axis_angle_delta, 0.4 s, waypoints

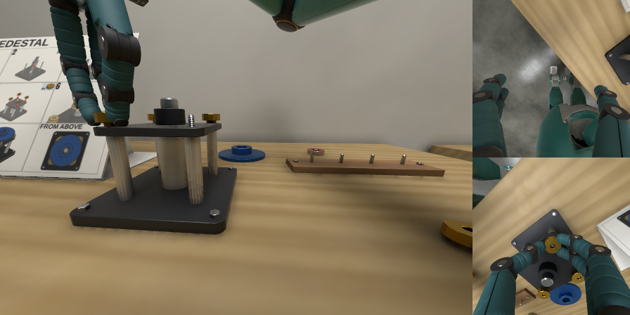R 368 -71 108, 0 0 -100, 98 20 0, 15, tips 0 -16 145, 12 16 146, -12 15 146. L 330 150 179, 0 0 -100, 0 -100 0, 126, tips 0 75 145, 12 -74 147, -12 -74 147. Base. Camera 170 -60 100, 74 -62 -26, -65 -76 0

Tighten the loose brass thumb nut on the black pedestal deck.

right position: 0.0 0.2 0.1; rotation: 0.00 0.00 -1.00 53.7; gripper: 0.0; thumb: 0.0 2.3 -1.1; index: 0.0 -1.8 -0.7; middle: 0.0 -1.7 -0.7
left position: 0.0 0.0 0.0
base: 0.0 0.0 0.0
